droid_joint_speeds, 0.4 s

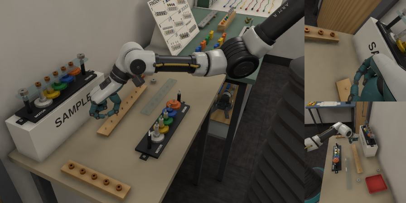R joints 23 19 73 25 -61 -13, 565 -361 69, 1 0 -100, 99 11 1, 2, tips 17 34 106, 18 58 108, 7 44 64, -10 42 57, -22 42 52. Torso joints 446. Base. Camera 605 302 608, -23 -77 -59, -96 28 0

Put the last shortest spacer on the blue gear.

[-0.45, 0.11, 0.67, -0.17, -0.16, 0.54, 1.00, 0.000, 0.000, 0.000, 0.000, 0.000, 0.000, 0.000, 0.000, 0.000, 0.000, 0.000, 0.000, 0.000, 0.000, 0.000, 0.000, 0.000, 0.000, 0.000]
